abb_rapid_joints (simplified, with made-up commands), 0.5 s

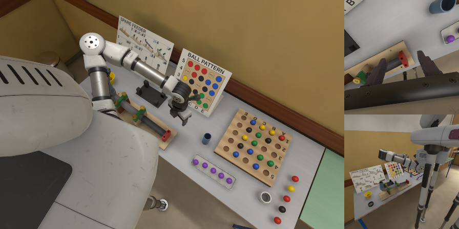R joints -42 109 93 140 79 74 -67, 512 -147 946, 0 1 -100, -49 -87 -1, 68. Torso joints 667. Base. Camera 129 -273 1770, 42 18 -89, 37 -93 -1
MoveAbsJ [-41.5,109.2,92.6,140.1,79.1,74.4,-67.1], v10, fine, tool0;
g_MoveTo 68.1;
Set_torso [667.2];
Set_base [0.0,0.0,0.0];

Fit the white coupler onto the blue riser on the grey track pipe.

MoveAbsJ [-12.3,106.5,99.6,128.5,82.4,72.6,-84.1], v300, fine, tool0;
Set_base [0.0,0.1,0.0];
